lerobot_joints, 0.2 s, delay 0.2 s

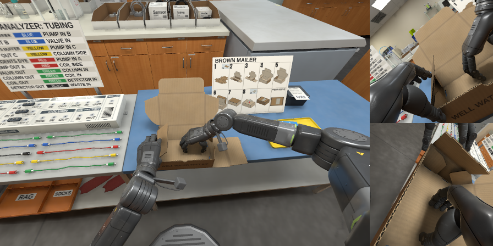R joints 67 37 -87 91 93 -47 -40, 445 -62 817, 1 1 -100, 10 99 1, 59, tips 14 7 124, 21 81 125, 4 82 125, -12 83 122, -27 86 109. L joints -3 13 -37 133 -33 -67 39, 395 84 889, 50 -1 -86, -86 1 -50, 85, tips 14 0 126, 20 -98 127, 4 -101 125, -13 -99 121, -27 -96 106. Torso joints 308. Base. Head -3 46. Camera 83 -4 1398, 67 -3 -74, -5 -100 0
{"right_j1.pos": 67.1, "right_j2.pos": 36.9, "right_j3.pos": -86.8, "right_j4.pos": 91.2, "right_j5.pos": 93.1, "right_j6.pos": -47.0, "right_j7.pos": -39.7, "right_grip.pos": 62, "right_thumb_x.pos": 13.6, "right_thumb_y.pos": 7.5, "right_thumb_z.pos": 123.6, "right_index_x.pos": 20.7, "right_index_y.pos": 80.9, "right_index_z.pos": 125.1, "right_middle_x.pos": 4.4, "right_middle_y.pos": 82.3, "right_middle_z.pos": 124.7, "right_ring_x.pos": -12.4, "right_ring_y.pos": 83.4, "right_ring_z.pos": 121.7, "right_little_x.pos": -27.1, "right_little_y.pos": 85.5, "right_little_z.pos": 108.9, "left_j1.pos": -2.5, "left_j2.pos": 12.6, "left_j3.pos": -37.3, "left_j4.pos": 132.5, "left_j5.pos": -33.3, "left_j6.pos": -67.4, "left_j7.pos": 38.5, "left_grip.pos": 88, "left_thumb_x.pos": 14.2, "left_thumb_y.pos": 0.2, "left_thumb_z.pos": 126.2, "left_index_x.pos": 20.2, "left_index_y.pos": -97.9, "left_index_z.pos": 126.6, "left_middle_x.pos": 3.8, "left_middle_y.pos": -100.9, "left_middle_z.pos": 125.3, "left_ring_x.pos": -12.7, "left_ring_y.pos": -98.8, "left_ring_z.pos": 121.4, "left_little_x.pos": -27.2, "left_little_y.pos": -96.3, "left_little_z.pos": 106.4, "t1.pos": 307.9, "forward.pos": 0.0, "left.pos": 0.0, "turn_left.pos": 0.0, "pan.pos": -2.8, "tilt.pos": 45.9}

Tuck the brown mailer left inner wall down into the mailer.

{"right_j1.pos": 65.7, "right_j2.pos": 36.9, "right_j3.pos": -87.0, "right_j4.pos": 90.4, "right_j5.pos": 93.5, "right_j6.pos": -46.1, "right_j7.pos": -41.3, "right_grip.pos": 47, "right_thumb_x.pos": 15.4, "right_thumb_y.pos": 13.7, "right_thumb_z.pos": 123.9, "right_index_x.pos": 21.1, "right_index_y.pos": 81.1, "right_index_z.pos": 125.2, "right_middle_x.pos": 4.4, "right_middle_y.pos": 82.5, "right_middle_z.pos": 124.8, "right_ring_x.pos": -12.4, "right_ring_y.pos": 83.2, "right_ring_z.pos": 121.7, "right_little_x.pos": -27.2, "right_little_y.pos": 85.5, "right_little_z.pos": 108.9, "left_j1.pos": -0.6, "left_j2.pos": 12.5, "left_j3.pos": -38.5, "left_j4.pos": 131.7, "left_j5.pos": -34.3, "left_j6.pos": -69.4, "left_j7.pos": 40.2, "left_grip.pos": 54, "left_thumb_x.pos": 15.8, "left_thumb_y.pos": -20.8, "left_thumb_z.pos": 125.9, "left_index_x.pos": 20.4, "left_index_y.pos": -88.5, "left_index_z.pos": 128.4, "left_middle_x.pos": 3.8, "left_middle_y.pos": -94.3, "left_middle_z.pos": 126.2, "left_ring_x.pos": -12.7, "left_ring_y.pos": -96.1, "left_ring_z.pos": 121.4, "left_little_x.pos": -28.2, "left_little_y.pos": -96.5, "left_little_z.pos": 106.5, "t1.pos": 307.7, "forward.pos": 0.1, "left.pos": 0.0, "turn_left.pos": 0.0, "pan.pos": -3.0, "tilt.pos": 45.8}
